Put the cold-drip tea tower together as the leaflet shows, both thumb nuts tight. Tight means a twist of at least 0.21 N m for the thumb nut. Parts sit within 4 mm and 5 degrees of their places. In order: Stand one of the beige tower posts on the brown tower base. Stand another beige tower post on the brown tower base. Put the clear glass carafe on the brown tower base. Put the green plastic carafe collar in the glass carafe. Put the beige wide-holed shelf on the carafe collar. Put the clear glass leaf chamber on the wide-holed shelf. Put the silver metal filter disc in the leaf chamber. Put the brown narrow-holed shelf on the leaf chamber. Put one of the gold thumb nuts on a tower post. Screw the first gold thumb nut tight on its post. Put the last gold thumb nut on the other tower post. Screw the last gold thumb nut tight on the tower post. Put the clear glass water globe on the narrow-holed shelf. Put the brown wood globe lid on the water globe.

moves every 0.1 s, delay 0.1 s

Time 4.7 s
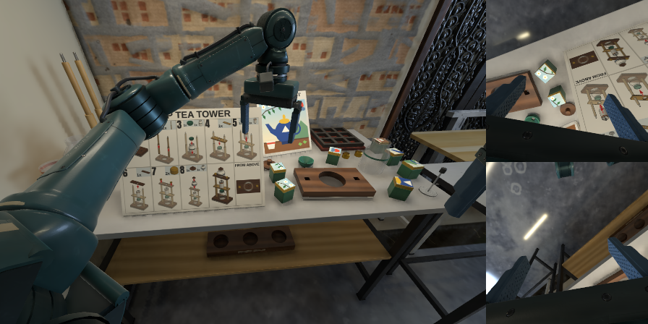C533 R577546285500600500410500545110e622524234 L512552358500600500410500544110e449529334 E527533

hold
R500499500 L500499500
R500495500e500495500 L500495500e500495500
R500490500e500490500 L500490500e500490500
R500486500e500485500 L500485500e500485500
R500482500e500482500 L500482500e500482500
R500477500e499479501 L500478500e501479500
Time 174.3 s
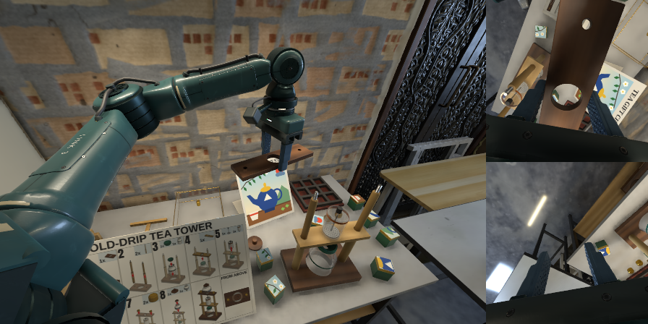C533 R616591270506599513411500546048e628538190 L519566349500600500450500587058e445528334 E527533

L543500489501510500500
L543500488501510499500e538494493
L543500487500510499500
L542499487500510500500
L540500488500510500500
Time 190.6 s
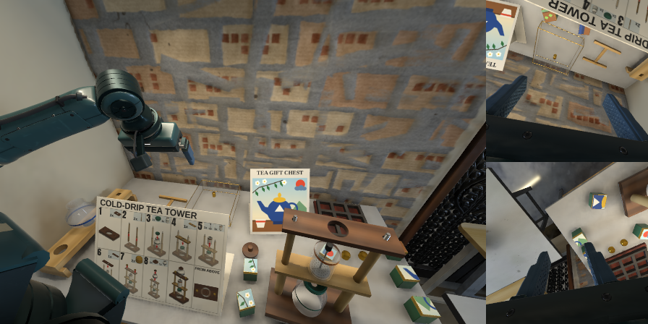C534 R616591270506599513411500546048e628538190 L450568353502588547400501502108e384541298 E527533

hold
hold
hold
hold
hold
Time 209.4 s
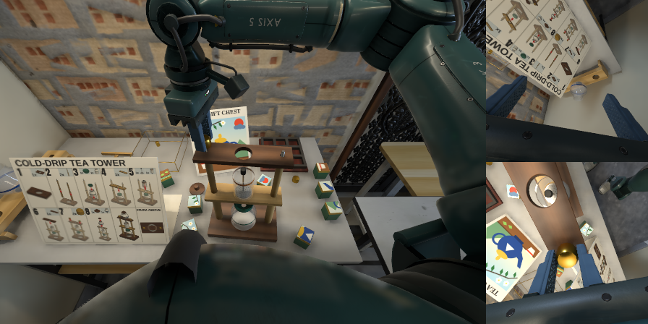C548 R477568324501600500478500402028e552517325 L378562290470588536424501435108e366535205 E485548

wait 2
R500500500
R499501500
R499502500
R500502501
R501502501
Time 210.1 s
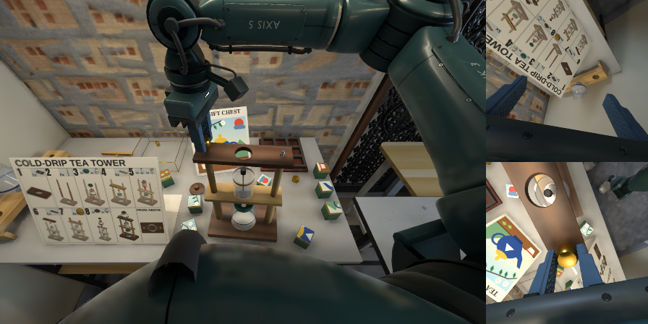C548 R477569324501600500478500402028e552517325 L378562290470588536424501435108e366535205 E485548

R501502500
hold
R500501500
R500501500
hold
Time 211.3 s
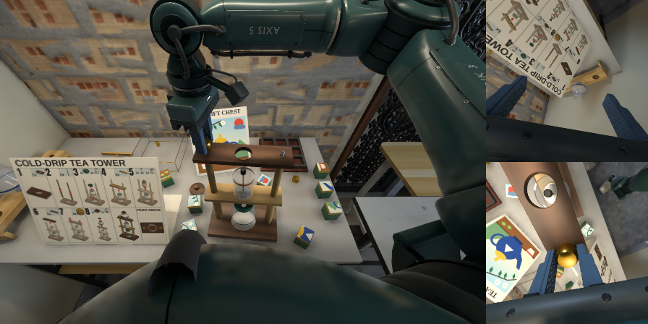C548 R477571324501600500478500402028e552518326 L378562290470588536424501435108e366535205 E485548

hold
hold
hold
R500501500500502500500
R500501500500511500500
R500501500500523500500
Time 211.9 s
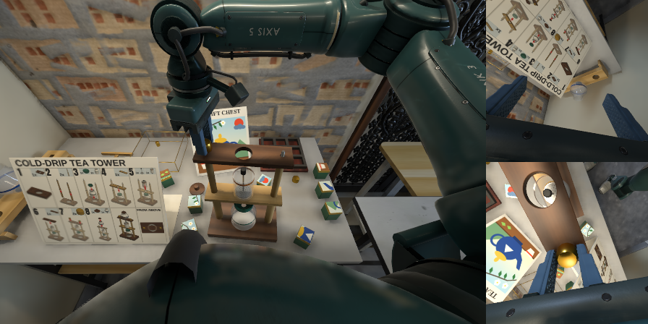C548 R477571324501600500477500403028e552519326 L378562290470588536424501435108e366535205 E485548

R500502500500534500500
R500502500500542500500e500492498
R500502500500549500500
R500502500500553500500
R500502500501555499500
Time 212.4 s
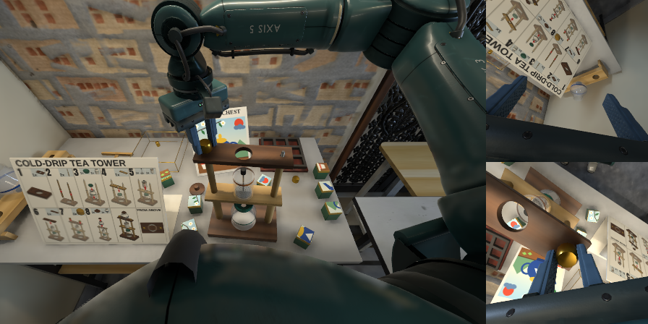C548 R477571324500600500421500439028e552516325 L378562290470588536424501435108e366535205 E485548

R501501500500555499500e499489496
R501501500500555499500
R501501500500554499500
R500501500500547499500
R500501500500537499500e498491497
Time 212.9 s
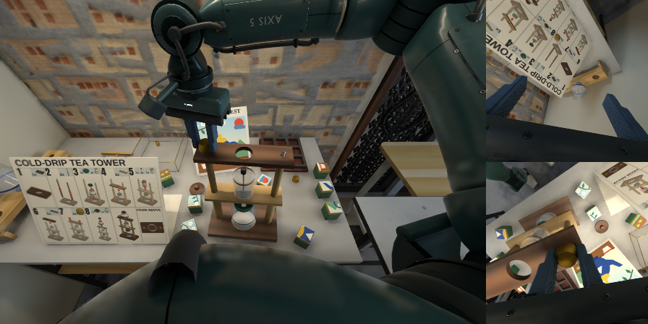C548 R477571324500600499407500538028e552510323 L378562290470588536424501435108e366535205 E485548

R500501500500522499500
hold
hold
hold
R501502500
R501502500500501499500
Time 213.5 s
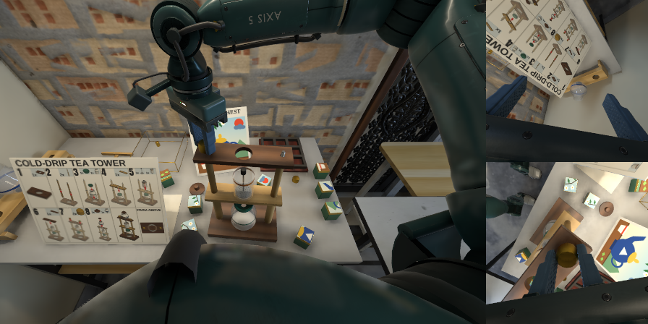C548 R477571324500600499427501568028e552508322 L378562290470588536424501435108e366535205 E485548

R501502500500511499500
R501502500500523499500
R501502500500534499500
R500502500500542500500e498491496
R500502500500549500500
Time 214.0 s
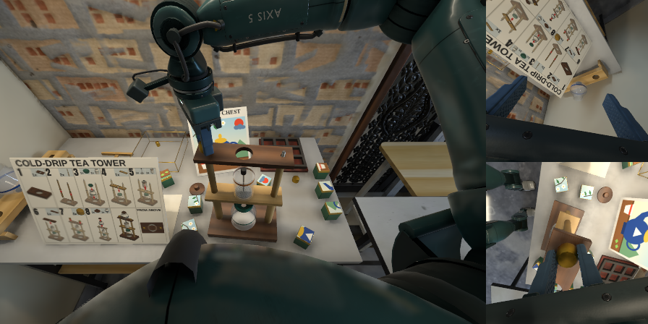C548 R477571324500600500460500592028e551507322 L378562290470588536424501435108e366535205 E485548

R500502500500553499500
R500502500500554499500e496487493
R500502500500554500500
R500502500500555500500
R500502500500555499500e494485491
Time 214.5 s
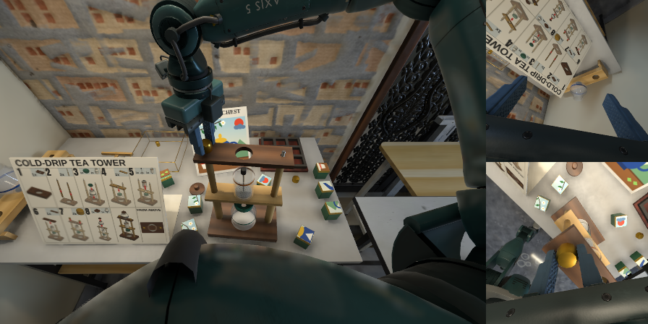C548 R477571324500600499556501583028e550500318 L378562290470588536424501435108e366535205 E485548

R500502500500555499500
R500502500500555499500
R501502500500555499500
R501502500501554499500
R501502499501554499500e489483486
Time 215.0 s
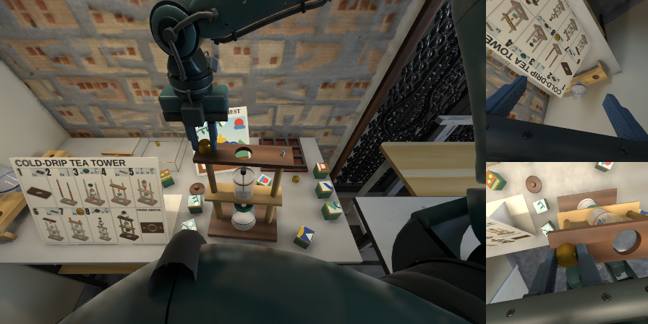C548 R477571324500600499600500492028e547492313 L378562290470588536424501435108e366535205 E485548

R501502500500554499500
R500502500500551499500
R500502500500547499500
R500502500500540499500
R500502499500532500500
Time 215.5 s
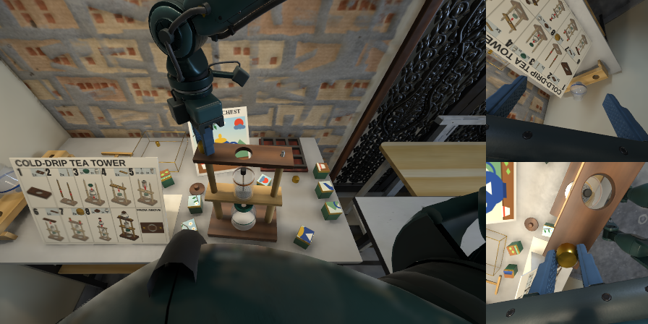C548 R477571324500600500551500414028e542484306 L378562290470588536424501435108e366535205 E485548

R500502499500519500500
R500502500
hold
hold
R500502500500499499514
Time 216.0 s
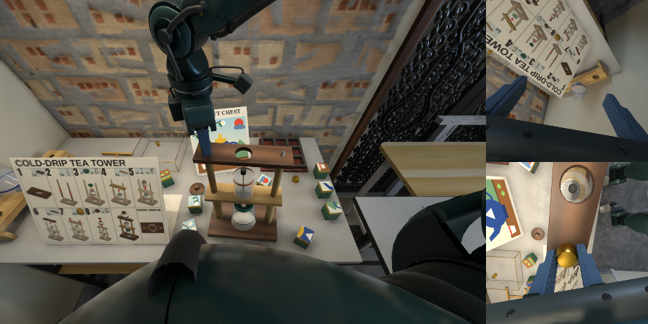C548 R477571324500600500529500404028e540482303 L378562290470588536424501435108e366535205 E485548

R500502500500499499511
R500501500500500500500
hold
R500500500500498500500
R499500500500488500500
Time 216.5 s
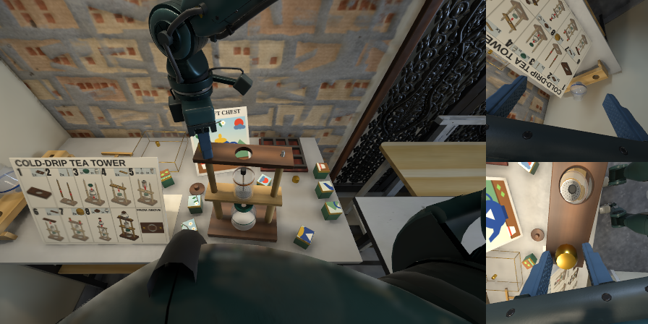C548 R477572324501600500530500405042e540482303 L378562290470588536424501435108e366535205 E485548

R499500500499476500500
R500500500499464500500
R501500500500455500500
R501500500500449501500
R500500500500447501500
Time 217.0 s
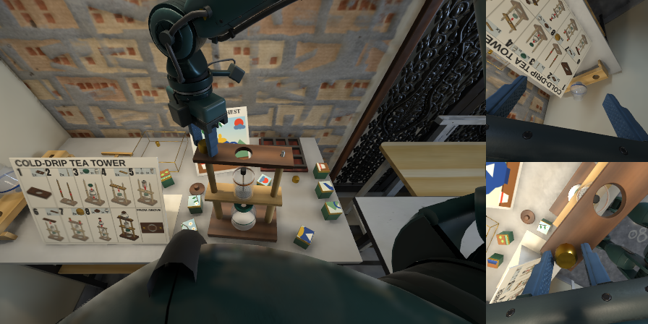C548 R477572324501600500580499440039e543486308 L378562290470588536424501435108e366535205 E485548

R500500500500446500500e507513511
R500500500500446500500
R499500500500446500500
R500501500499445500500
R500500501499445500500e505514509
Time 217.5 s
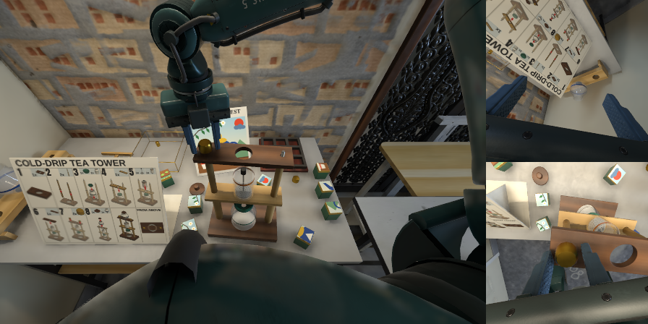C548 R477572324500600500592500538039e548494315 L378562290470588536424501435108e366535205 E485548

R500500501500446500500
R500500499500446500500
R500500499499445501500
R500500500499446501500e503511506
R500500500500446500500
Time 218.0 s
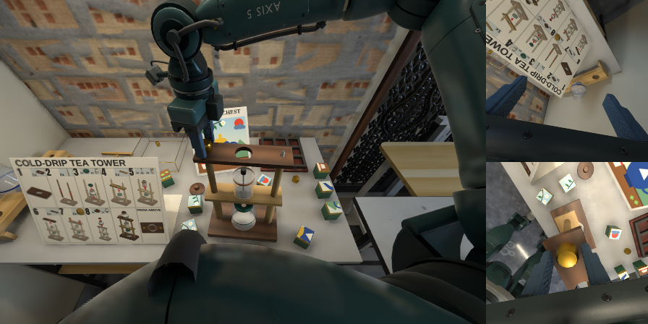C548 R477572324500600499513501599039e551503320 L378562290470588536424501435108e366535205 E485548

R499500500500446500500
R499500500500446500500
R500500500500446500500
R500500500499446500500e501509503
R500501500499445500500
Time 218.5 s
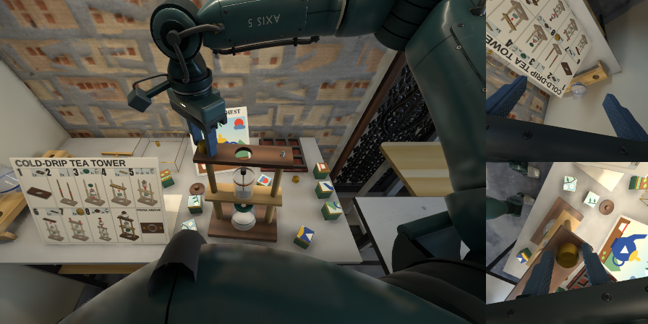C548 R477572324501600500421501562039e551509323 L378562290470588536424501435108e366535205 E485548

R500501500500445500500
R500500499500445500500
R500500500499446500500e501508503
R500500500499446500500
R500500500500446500500
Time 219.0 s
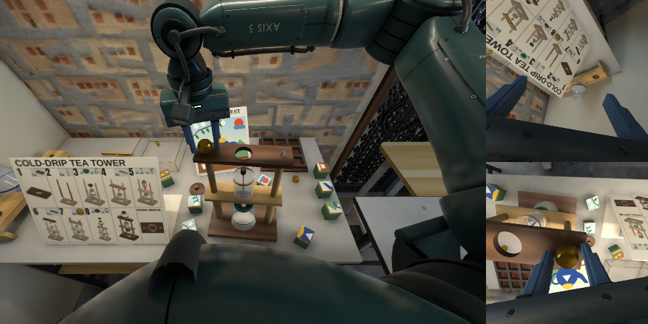C548 R477572324501600500404501473039e552514325 L378562290470588536424501435108e366535205 E485548

R501500500500448500500
R500500500500451500500e501504501
R500500500500460500500
R500500500500471500500
R500500500499484500500
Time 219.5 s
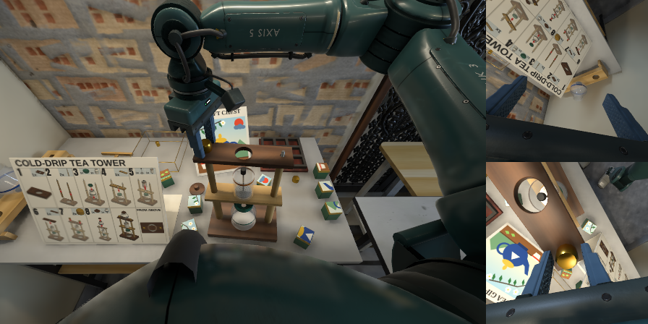C548 R477572324501600500469500405039e552518326 L378562290470588536424501435108e366535205 E485548

hold
hold
hold
R500500500500500500494
hold
R500500500500500500494
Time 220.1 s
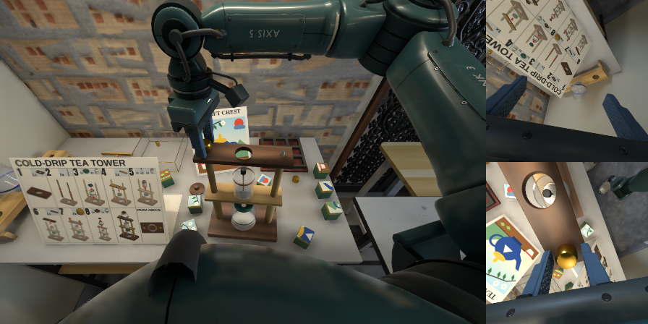C548 R477572324501600499478500402035e552519326 L378562290470588536424501435108e366535205 E485548

hold
R500500500500500500494
hold
hold
hold
R500501500500503500500
